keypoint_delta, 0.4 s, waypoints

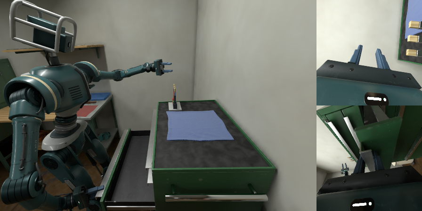R -326 685 502, 94 0 34, 1 100 0, 24. L 76 170 1040, 82 -5 -57, 12 99 9, 40. Base. Camera 1415, -2 40 91, 100 5 0

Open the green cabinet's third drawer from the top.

R501500500499475500499525500 L500500500 B500500500
